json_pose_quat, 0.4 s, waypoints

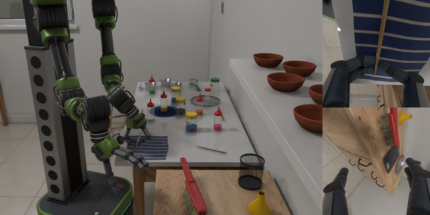R 620 -628 144, 74 -16 -66, 66 -1 75, 126, tips 0 -75 146, 12 74 147, -12 74 147. L 461 -229 25, 1 0 -100, 96 29 1, 2, tips 0 10 129, 12 -9 130, -12 -9 130. Base. Camera 1032 -1418 728, -33 87 -37, 94 35 -1
{"right": {"position": [0.620, -0.628, 0.144], "rotation": [0.338, 0.670, 0.616, 0.239], "gripper": 0.126, "thumb": [0.000, -0.075, 0.146], "index": [0.012, 0.074, 0.147], "middle": [-0.012, 0.074, 0.147]}, "left": {"position": [0.461, -0.229, 0.025], "rotation": [0.002, 0.595, 0.803, 0.003], "gripper": 0.002, "thumb": [0.000, 0.010, 0.129], "index": [0.012, -0.009, 0.130], "middle": [-0.012, -0.009, 0.130]}, "base": [0.000, 0.000, 0.000]}

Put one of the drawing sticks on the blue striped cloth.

{"right": {"position": [0.619, -0.628, 0.144]}, "left": {"position": [0.472, -0.235, 0.018], "rotation": [0.000, 0.582, 0.813, -0.001], "gripper": 0.000, "thumb": [0.000, 0.007, 0.127], "index": [0.012, -0.006, 0.129], "middle": [-0.012, -0.007, 0.130]}}
